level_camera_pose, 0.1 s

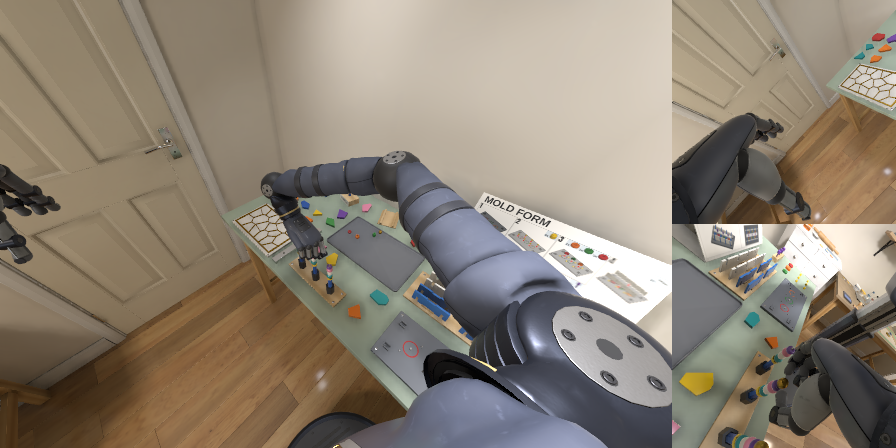R -71 522 423, 0 100 0, 72 0 -69, 12, tips 17 27 106, 17 66 108, 6 43 74, -10 40 66, -21 39 59. L -441 229 235, 0 100 0, 51 0 -86, 96, tips 15 12 123, 21 -106 124, 4 -106 125, -13 -107 122, -28 -104 102. Base. Head -31 44. Camera 668, 0 69 73, 100 0 0
R482630356500600500572500431012t500500500i500500500m500500500r500500500l500500500 L390557309500600500551500414096t500500500i500500500m500500500r500500500l500500500 B500500500 E500500

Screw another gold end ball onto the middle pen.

R482630356500600500572500431009t500503501i500496500r500500499 E501500
